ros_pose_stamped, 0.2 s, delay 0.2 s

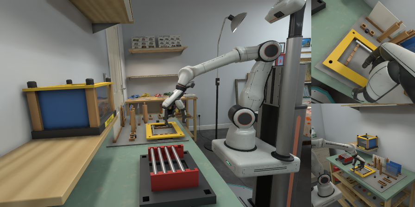R 425 -61 62, -20 0 -98, 98 -1 -20, 47, tips 22 19 177, 22 114 179, 9 61 105, -14 57 94, -30 55 84. Base. Camera 599 813 342, -7 -98 -18, -100 8 -5
pose: {position: {x: 0.4250, y: -0.0612, z: 0.0618}, orientation: {x: -0.706, y: -0.701, z: 0.072, w: 0.073}}
gripper: {position: 0.0473}
thumb: {thumb_x: 0.0216, thumb_y: 0.0192, thumb_z: 0.1769}
index: {index_x: 0.0216, index_y: 0.1142, index_z: 0.1786}
middle: {middle_x: 0.0090, middle_y: 0.0615, middle_z: 0.1051}
ring: {ring_x: -0.0139, ring_y: 0.0569, ring_z: 0.0939}
little: {little_x: -0.0298, little_y: 0.0552, little_z: 0.0843}
base: {forward: 0.0000, left: 0.0000, turn_left: 0.000}

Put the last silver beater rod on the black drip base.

pose: {position: {x: 0.4227, y: -0.0608, z: 0.0544}, orientation: {x: -0.706, y: -0.701, z: 0.072, w: 0.073}}
gripper: {position: 0.0298}
thumb: {thumb_x: 0.0216, thumb_y: 0.0289, thumb_z: 0.1765}
index: {index_x: 0.0216, index_y: 0.1029, index_z: 0.1781}
middle: {middle_x: 0.0090, middle_y: 0.0614, middle_z: 0.1052}
ring: {ring_x: -0.0139, ring_y: 0.0570, ring_z: 0.0941}
little: {little_x: -0.0296, little_y: 0.0551, little_z: 0.0842}
